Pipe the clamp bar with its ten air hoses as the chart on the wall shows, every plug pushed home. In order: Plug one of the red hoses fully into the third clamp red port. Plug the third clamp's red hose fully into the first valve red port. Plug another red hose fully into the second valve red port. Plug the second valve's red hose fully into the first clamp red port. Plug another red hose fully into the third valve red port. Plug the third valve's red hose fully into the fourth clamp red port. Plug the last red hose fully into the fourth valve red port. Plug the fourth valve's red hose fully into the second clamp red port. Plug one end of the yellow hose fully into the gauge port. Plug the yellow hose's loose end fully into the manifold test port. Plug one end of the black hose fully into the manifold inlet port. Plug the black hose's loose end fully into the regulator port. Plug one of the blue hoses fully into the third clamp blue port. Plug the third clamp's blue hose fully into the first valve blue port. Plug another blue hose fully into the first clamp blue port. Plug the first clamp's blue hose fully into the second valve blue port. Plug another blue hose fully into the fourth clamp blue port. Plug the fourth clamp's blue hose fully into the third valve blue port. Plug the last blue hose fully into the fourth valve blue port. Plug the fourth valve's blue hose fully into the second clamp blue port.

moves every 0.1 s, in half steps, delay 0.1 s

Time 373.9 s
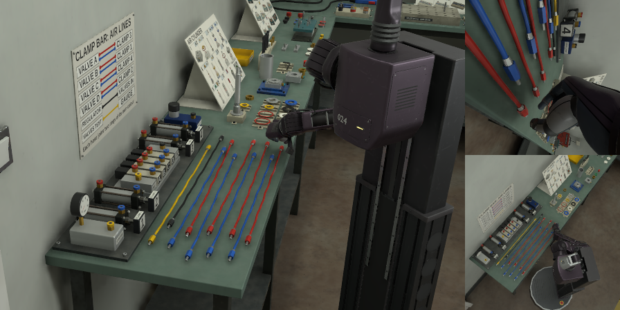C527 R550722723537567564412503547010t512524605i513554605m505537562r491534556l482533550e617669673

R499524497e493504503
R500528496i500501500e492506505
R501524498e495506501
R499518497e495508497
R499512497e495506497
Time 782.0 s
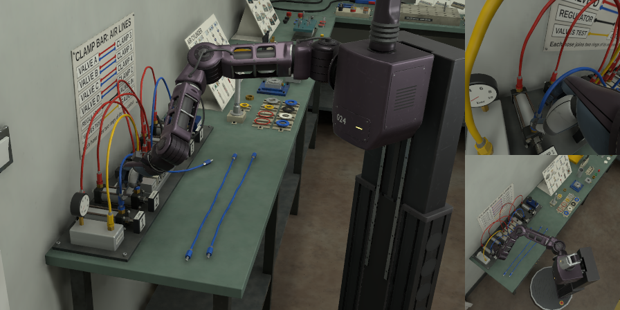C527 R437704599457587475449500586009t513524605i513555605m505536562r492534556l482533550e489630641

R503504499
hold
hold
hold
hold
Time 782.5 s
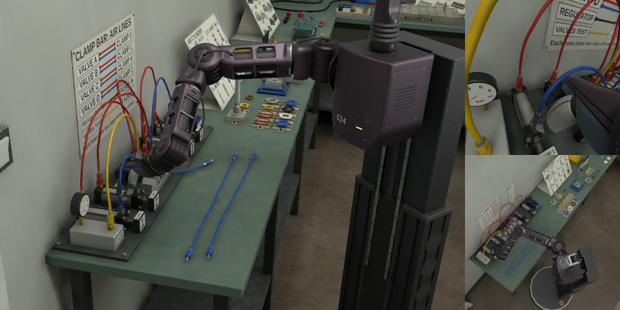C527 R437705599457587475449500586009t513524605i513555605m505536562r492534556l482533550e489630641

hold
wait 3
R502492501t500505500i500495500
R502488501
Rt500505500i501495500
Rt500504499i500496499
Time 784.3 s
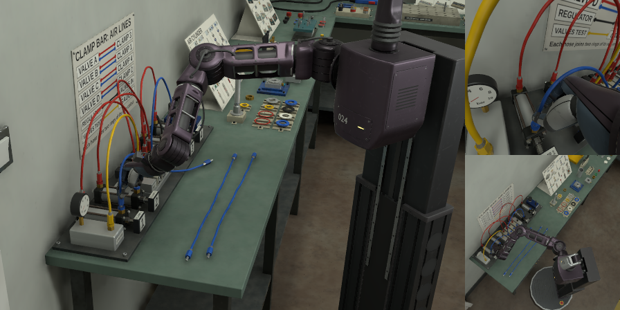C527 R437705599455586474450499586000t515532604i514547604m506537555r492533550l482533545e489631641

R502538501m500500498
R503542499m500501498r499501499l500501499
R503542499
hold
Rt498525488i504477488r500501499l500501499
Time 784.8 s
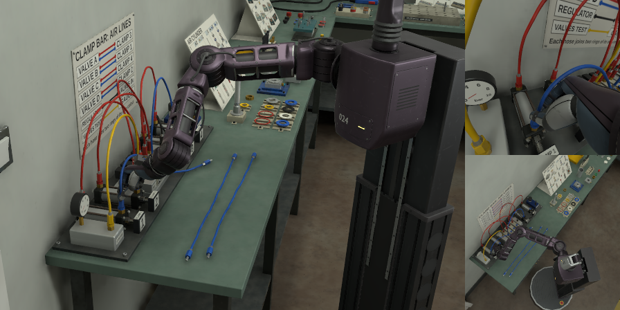C527 R437706600455585475450499586000t519532604i514546604m506538553r491534548l482534544e489632640

Rt498527486i504475486
Ri505475486r500501499
Rr500501499
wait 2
R501520498t498525488i504478488r500501500
R499508497t498523489i504480490
R499500497t498522490i504481490
R501496498t498521491i504482491
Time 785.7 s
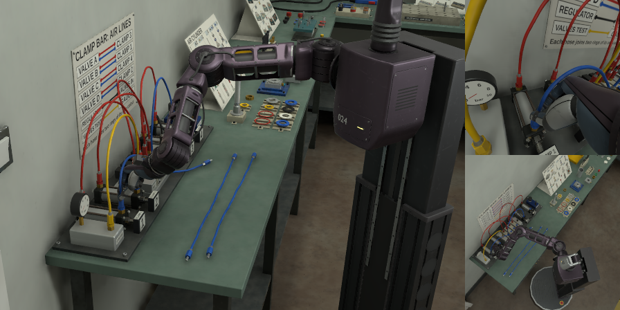C527 R437706599456586475449499586000t518532604i514545604m506538553r492536547l482535543e489631640

Ri504482491
R503496499t498520491
R502490501
R502484501i503482492
Rt498519492
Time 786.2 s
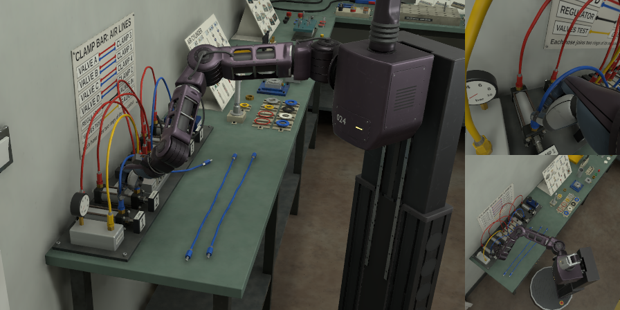C527 R437706599457587475449500586000t516532604i514546605m506538553r492536547l482535543e489631641

hold
hold
Rt502520492i502484492
hold
hold
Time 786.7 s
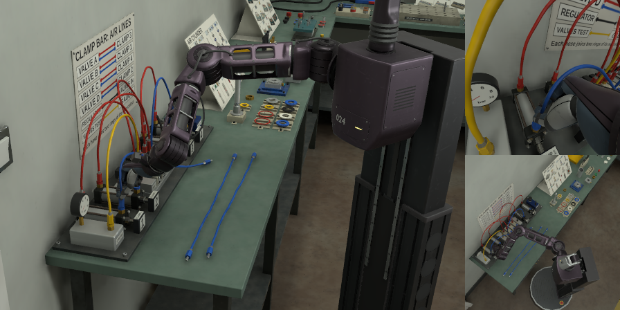C527 R436705599457587475449500586000t511532604i514543604m506538553r492536547l482535543e489630641

Rt504520491
hold
hold
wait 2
R504496500500500500500
hold
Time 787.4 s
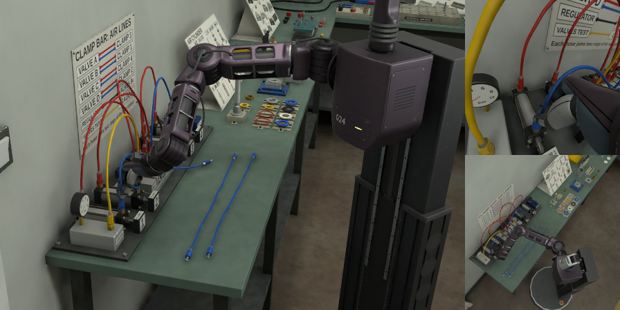C527 R436705599457586475449500586000t511533604i514542604m506538553r492536547l482535543e489630641

hold
hold
hold
Rt503513495i502491496m500500502r500499501l500500501
Rt502500499i500503500m500500504r500498505l501498505
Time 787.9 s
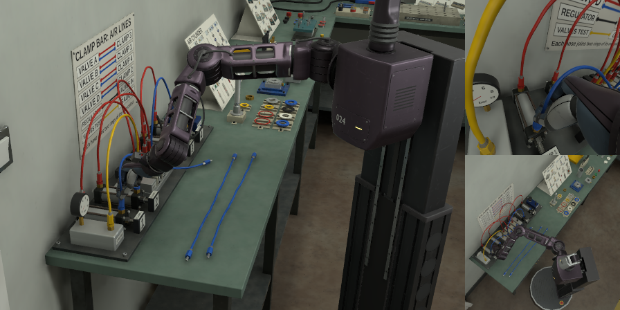C527 R436705599457586474449500586000t511533604i514542604m506538553r492536547l482535543e489630641

Rt502492500i499512501m500498507l500498504
Rt502490500i498513501m500499507r500499507l500498506
Rt500490501i497513501m499500506
R503500499t500495501i498508501m499500502r500499502
Rt500499500m500500501r500500501
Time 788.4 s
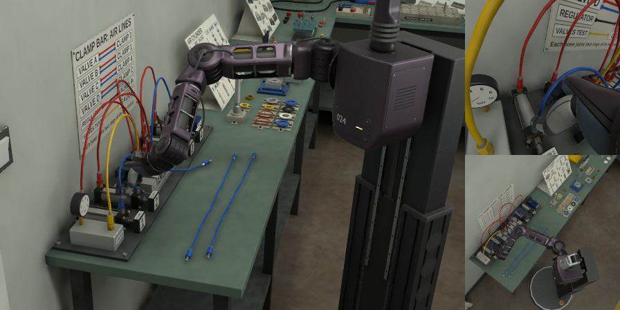C527 R436704599457586475449500586011t513523604i513557605m505537562r492534555l482532550e489630641

Rt500501500i500501500
R504498500i501497500
R507494504
R514488508i500497500
R523484509
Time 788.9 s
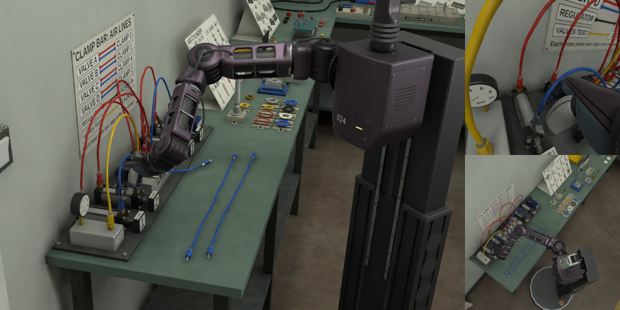C527 R437704600457586475449500586011t513523604i513556606m506536562r492534555l482532550e489630642

R533488503499502497500e500482512
R545498494496504491500e499480497
R570512481488512474500e499486497
R593524469476520458500e499488497
R600528462471522448500
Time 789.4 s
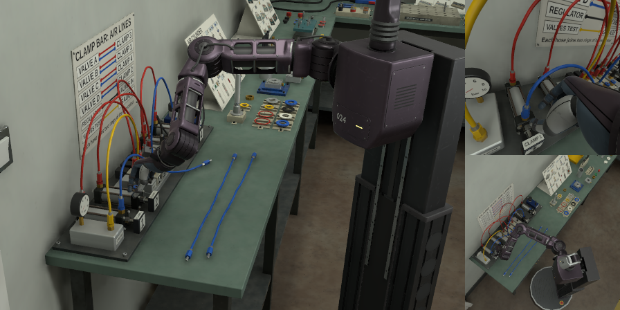C527 R449704598465589471455511589010t513523604i513556605m506536562r492534555l482532550e489626643

R595520454465522445500e500496507
R588512450463520445500
R580500443459520448500
R576490438455520447500
R568480436451518450500
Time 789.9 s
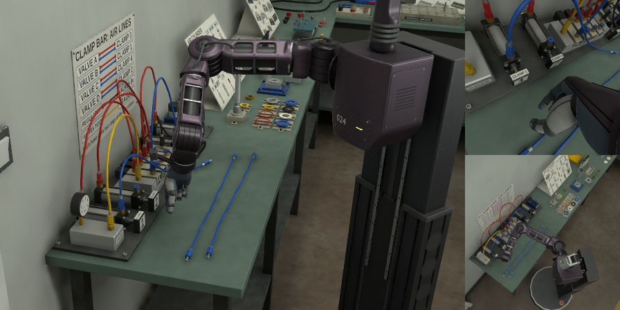C527 R472707585499585447486553584010t513523604i513555605m506536562r492534555l482532550e489628646

R560468434450518451500
R552458433448520455500
R544450433445520456500
R538442436444522457500
R529434440443524459500
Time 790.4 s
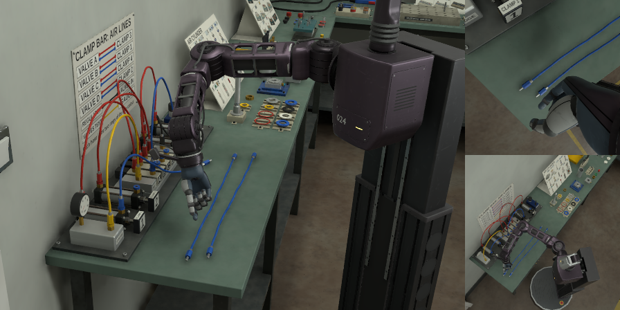C527 R486697567514550415526581552010t513523604i513555605m506536562r492534555l482532550e491633653

R522432443444526462500
R515430448444528462500
R510430452444530462500
R505434461446534461500
R503440467450536459500
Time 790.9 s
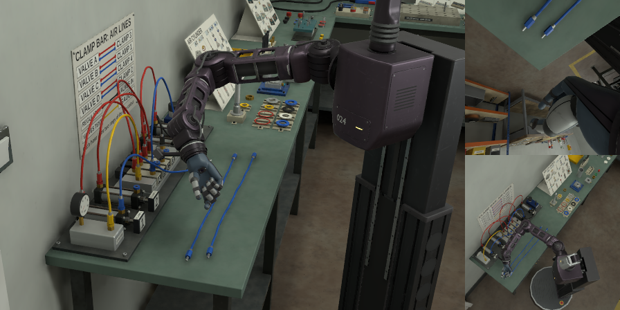C527 R490678554501502400561579502010t513523604i513555605m506536562r492534555l482532550e495643659

R502452473454538456500
R503466479456540453500
R507482484462542450500
R512496488467540446500
R516510496473540444500
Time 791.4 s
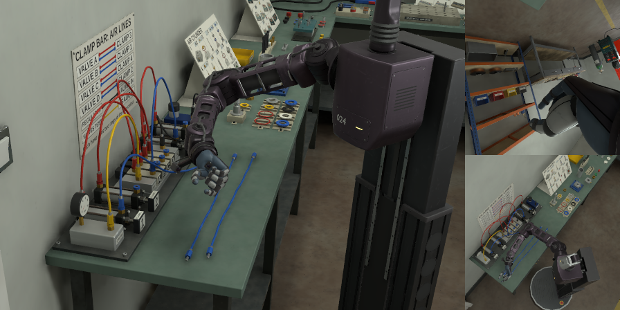C527 R490668548462475411579542455010t513523604i513555605m506536562r492534555l482532550e503661662

R522520502476540442500
R525528508482540440500
R527536514485538440500
R529540522485540440500
R528542528487540439500
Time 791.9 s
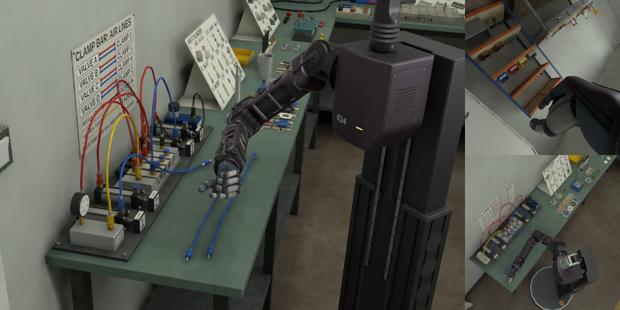C527 R494675551426491433567492427010t513523604i513555605m506536562r492534555l482532550e525685662

R524544538489542440500
R519544546491544441500
R515546558494548443500
R508546565495550446500
R502548575497552450500
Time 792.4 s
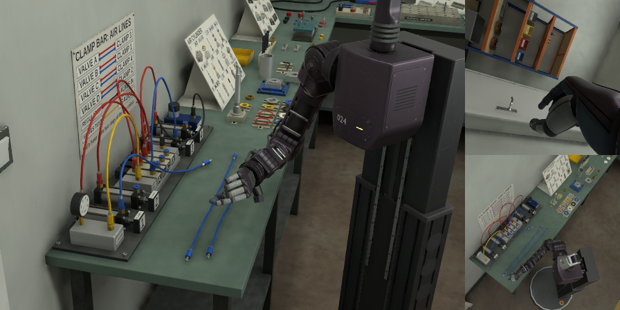C527 R498687564412531464523461411010t513523604i513555605m506536562r492534555l482532550e557697660

R497550587501552452500
R494552596502552457500
R490552606505554461500e572492501
R490550610509554466500e548488510
R488548618511556469500e533488515
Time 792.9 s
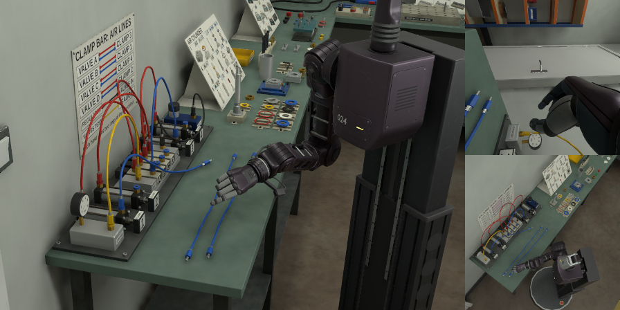C527 R497701589423564502467463413010t513523604i513555605m506536562r492534555l482532550e577696661

R487546623514554473500e521488524
R488540626514552476500e513488524
R488534630517552480500e516488521
R489530633517550482500
R488524637518550485500
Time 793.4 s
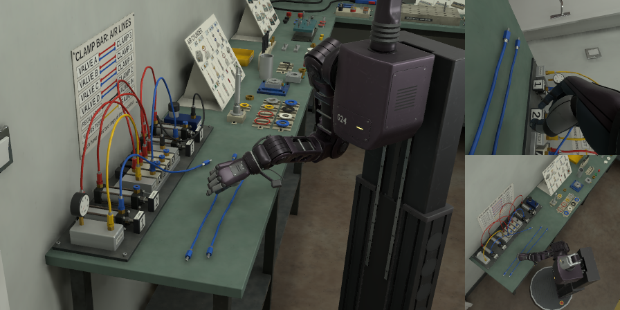C527 R495712622448576540426484435010t513523604i513555605m506536562r492534555l482532550e582693667

R489516640519548488500e510494506
R488508642519548488500e504496505
R490502643518548490500e497496510
R489494644516548493500e490498508
R490486643515546495500e486502503
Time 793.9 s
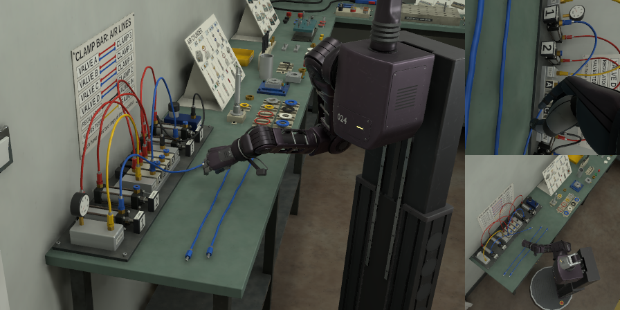C527 R494715660479573565405500470010t513523604i513555605m506536562r492534555l482532550e583691670

R490480631513542498500e484512488
R493478617510538499500e478510489
R496484593507532500500e479506497
R497488568506524501500e481506496
R497494536e489506491
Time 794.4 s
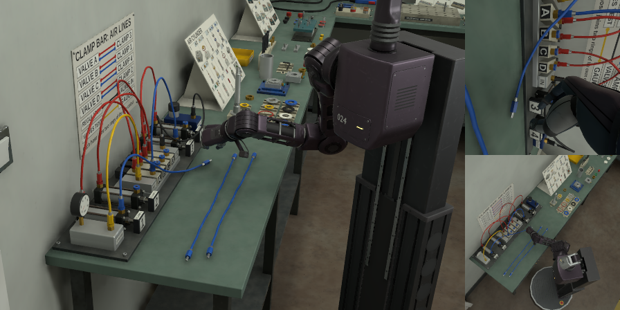C527 R494711690504568574400503502010t513523604i513555605m506536562r492534555l482532550e579693669

R498496511502504501500
R498498499
hold
hold
hold
hold
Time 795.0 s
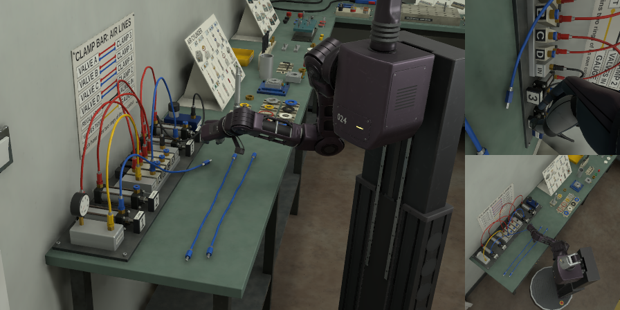C527 R493711693506567574400502506010t513523604i513555605m506536562r492534555l482532550e578693668

R498500496
hold
hold
R499498497
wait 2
R488522500500510500500
R476542502500520500500
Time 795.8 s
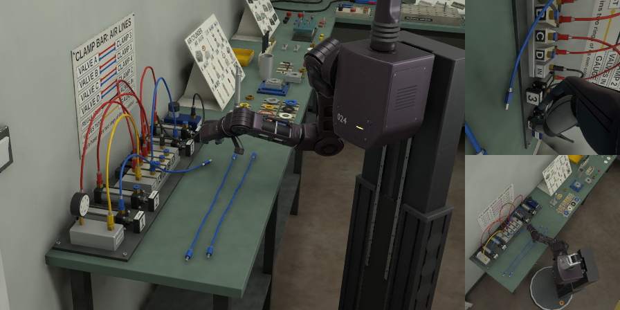C527 R492712693507567574400502508010t513523604i513555605m506536562r492534555l482532550e577694667

R469554500501526498500
R472550500501522498500
R482532499501514498500
R494512499
R501500498
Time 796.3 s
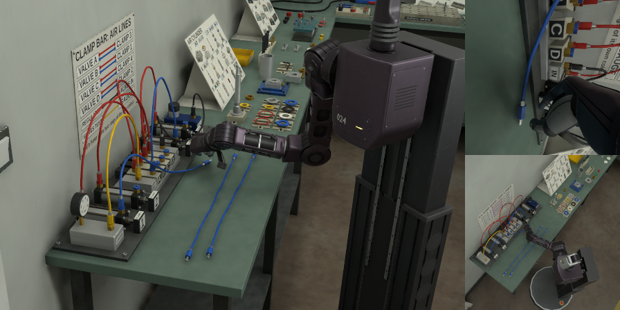C527 R487722694520566572403504523010t513523604i513555605m506536562r492534555l482532550e568698660

hold
hold
hold
R500516500499504502500t500499500i500501500
R502532501499508502500
R502534501
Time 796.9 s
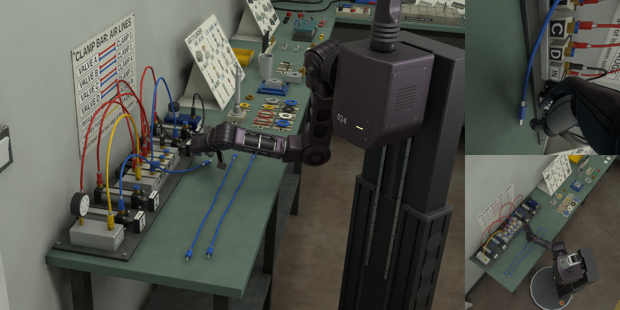C527 R487724694520567571403503525011t513523604i513556606m506536562r492534555l482532550e568698659

R501528498502504501500t500499500
R501520498
R501514498
hold
R501504498i500501500
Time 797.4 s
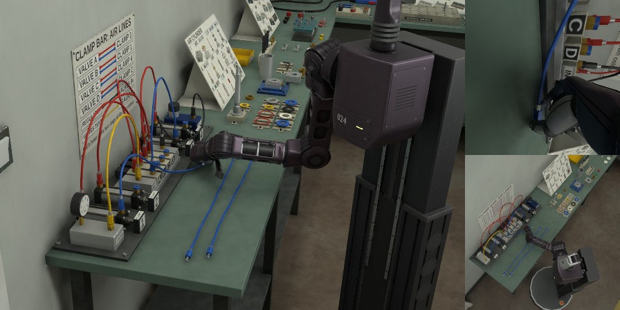C527 R488729694522566571404502527012t513522604i512556605m506536562r492534555l482532550e567698657

hold
R501504498498500499500
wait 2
R500504496t500505500i501496500
hold
Rt500505500i501495500
Rt500505500i501494500
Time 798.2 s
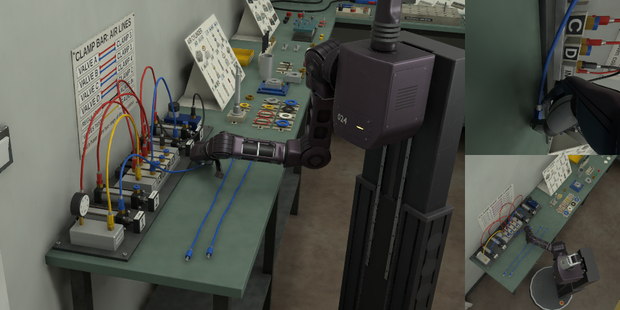C527 R487729694522567571404502527008t513525604i512555606m506536562r492534555l482532550e567698657

R502504497t500504500i501493500
R502502497t500505500i501492500
R502498497t501508497i502489496
R504492498t503523490i505474488m500500498r500500498l501501498
R503480499t505536479i508464477m500500497
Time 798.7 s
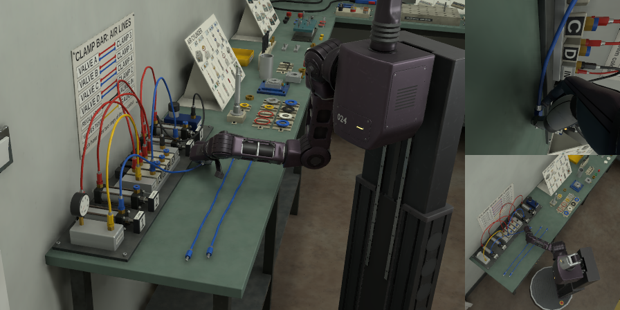C527 R487729694522567571404502527002t513529605i513550606m506536562r492534555l482533550e568698657

R501470498t504531483i506472484r500500497
R499478497t503523490i504480491m500500497l500500498
R499490497t502518492i503484493m500500497r500500498l500500498
Rr500500498
Rm500500497r500500498l500500498
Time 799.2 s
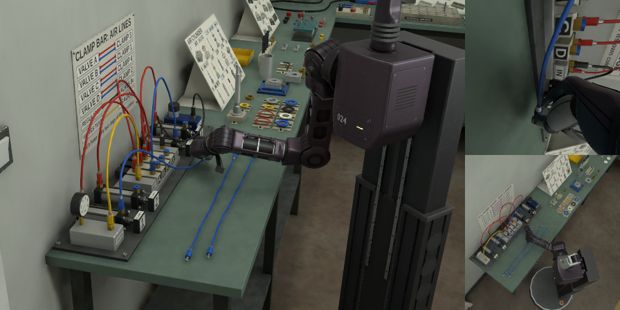C527 R488725694522567571404503527001t513529604i514549605m506537558r492534552l482533547e567698658

hold
Rm500500497r500500498l500500498
hold
hold
Rt503519493m500501499r500501498l501499501
hold
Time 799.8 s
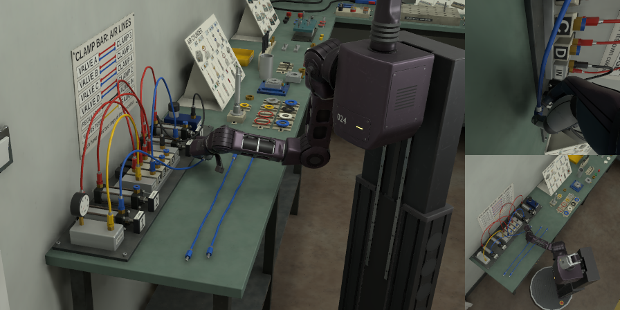C527 R488725694522567571404503527001t513529604i514550605m506537554r492534549l482533544e567698658

hold
hold
hold
Rt502519492
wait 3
R503490499496502511500
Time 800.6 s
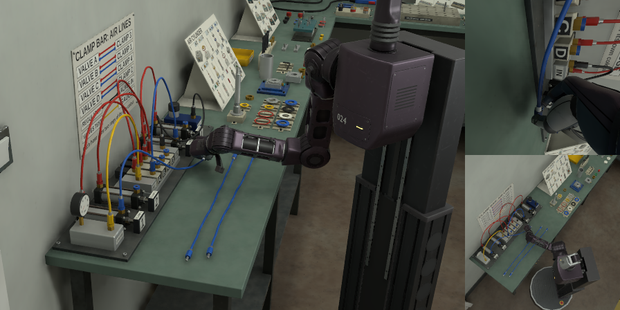C527 R488725694522567571404503527002t513530604i514550605m506538553r492535548l483532545e567698658

R502484501489502526500
R501482503483502541500
R501488503477502551500e550492514
R503490502472502555500e558480539
R502490501467500555500e559470558
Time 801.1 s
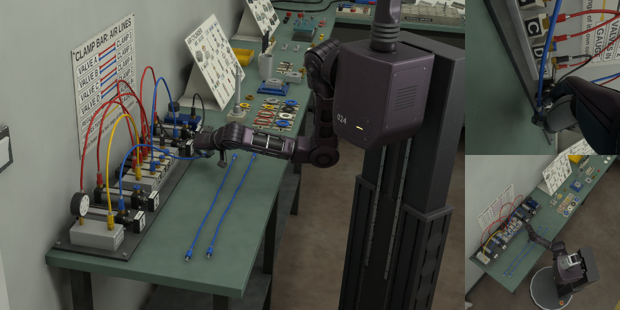C527 R487722694497581558409474531002t513530604i514550605m506538553r492535548l483532545e577697660

R499484497462496552500e553462564
R499482495458494547500e547458565
R497474489454492542500e540458558
R494470487452492534500e531466542
R491460483449492528500e520470533
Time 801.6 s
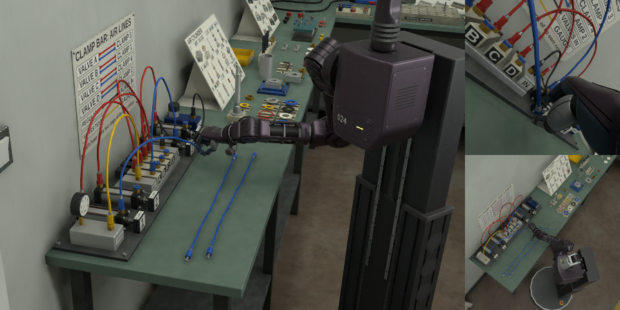C527 R485717692461589524422454542002t513530604i514550605m506538553r492535548l483532545e588687675

R489456479447492522500e512472535
R486450477445494514500e500468547
R480446474442494507500
R474444469442496500500
R469442463441500493500
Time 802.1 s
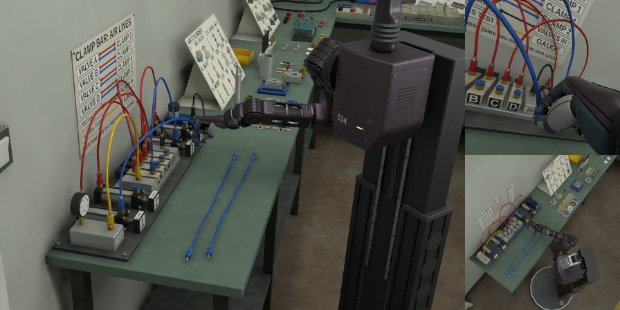C527 R481704685451585479424470558002t513530604i514550605m506538553r492535548l483532545e587679686

R461444456444508488500
R451452450448514485500
R437474449456524488500e410526491
R427494447466532491500e401540467
R428516457480534498500
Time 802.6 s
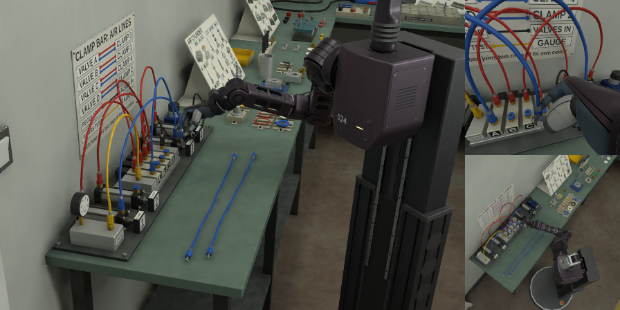C527 R467695672453574452434505575002t513530604i514550605m506538553r492535548l483532545e568682687

R437530465493532503500
R452536476500524507500
R466530482503514507500
R482516491
R495506497
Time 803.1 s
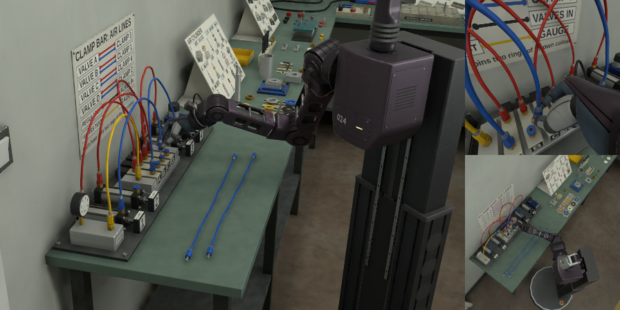C527 R455702667442571460447505585002t513530604i514550605m506538553r492535548l483532545e558690675

R501500498502500501500
hold
hold
hold
hold
R498502492506500494500
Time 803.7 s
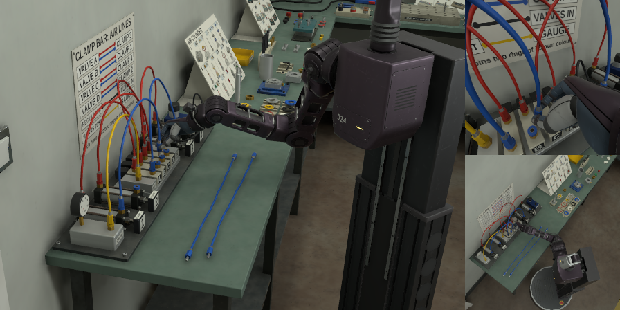C527 R455702667442571460447505585002t513530604i514550605m506538553r492535548l483532545e558690675

R494506483513500489500
R492508479517500487500
R492508479516500489500
R496508484512500491500
R497508489
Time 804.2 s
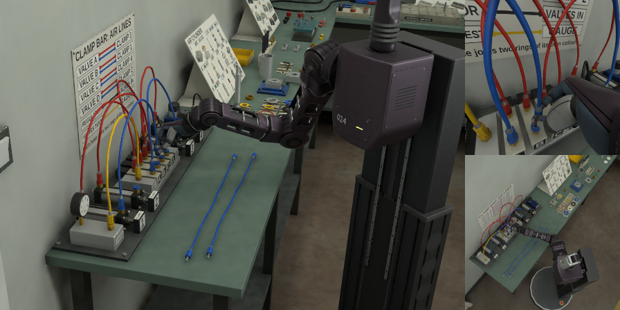C527 R454704663449580469448499585002t513530604i514550605m506538553r492535548l483532545e552691673

R500508493
R500508496
R501508498
R501510498
R501508498
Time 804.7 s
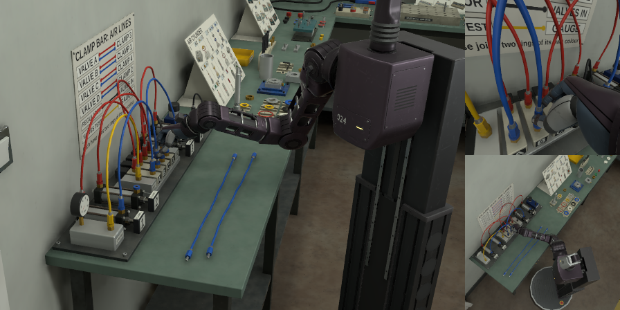C527 R454706663449581470448499585002t513530604i514550605m506538553r492535548l483532545e552691672

R501506498501500498500
R501504498
hold
hold
R502508497e502498504
R502510497e502498504
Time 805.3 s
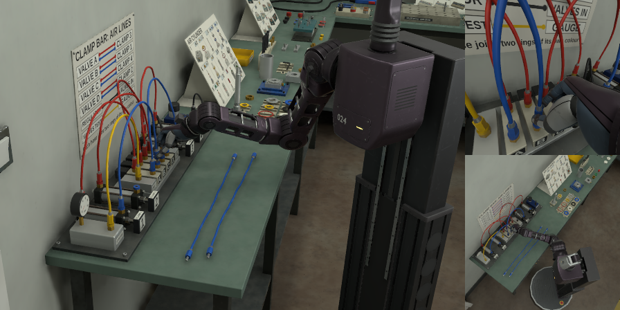C527 R454707663450581470448499585001t513530604i514550605m506538553r492535548l483532545e552691672

R501510498
hold
hold
R500510496506500501500
R500512496510500503500
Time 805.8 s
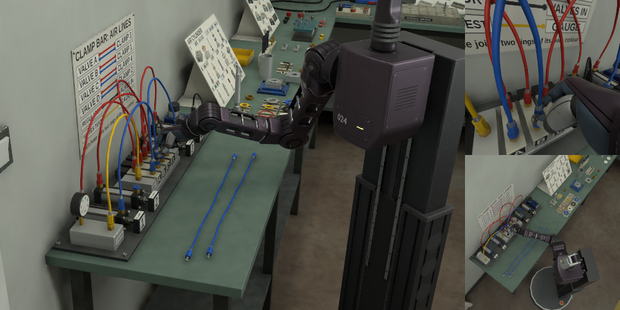C527 R454707663449581470448498585001t514530604i514550605m506538553r492535548l483532545e552691672

R503516495
R502514497503500499500
hold
hold
R499512497
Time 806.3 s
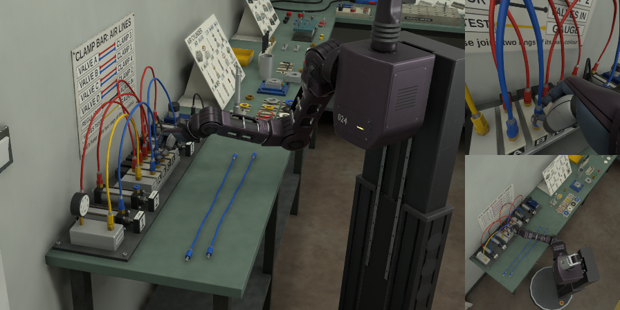C527 R454708663447581474448494585001t515530604i515550605m506538553r492535548l483532545e553691672

hold
hold
R501506498t500509497i501491497
R501502498t499500500i500499500
R499502497t500498500i500502500
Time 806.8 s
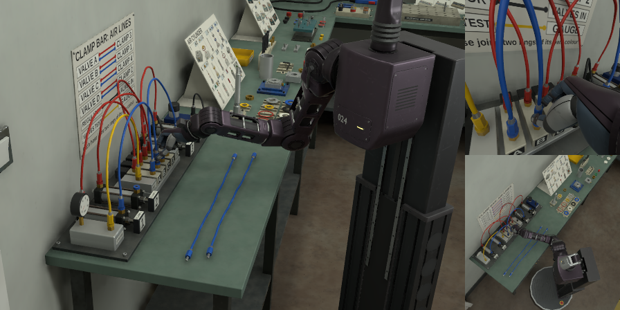C527 R454708663448581474448494585002t515530604i515551605m506538553r492535548l483532545e553691672

Rt500497500i500503500
R498494499501502494500
R498486499500504488500
R497480501499506486500i500499500
R497480501499506486500i500499500
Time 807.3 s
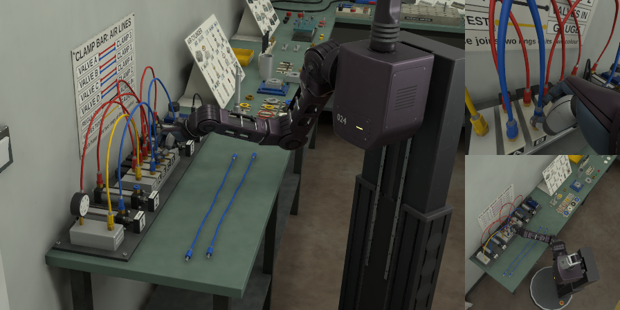C527 R454707663452584475449497586007t515527604i515554605m506538553r492535548l483532545e549691672

R500486500
hold
R501498498501500498500
hold
hold
